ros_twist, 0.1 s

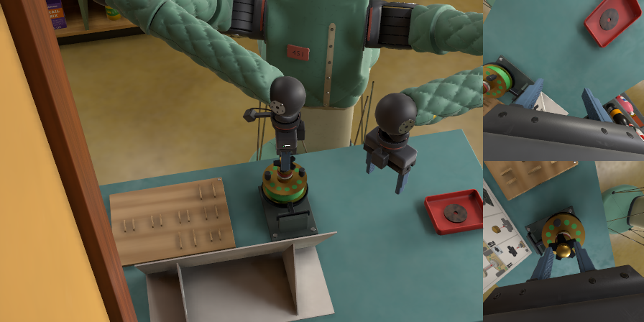R 623 -26 165, 0 0 -100, -99 -17 0, 40. L 689 213 203, 0 0 -100, 61 79 0, 75. Camera 1808 104 1514, -65 -13 -75, -16 99 -4

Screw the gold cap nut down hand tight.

right_twist: {linear: {x: 0.000, y: 0.000, z: 0.000}, angular: {x: 0.00, y: 0.00, z: 0.00}}
right_gripper: {position: 0.036}
left_twist: {linear: {x: 0.000, y: 0.000, z: 0.000}, angular: {x: 0.00, y: 0.00, z: 0.00}}
left_gripper: {position: 0.075}
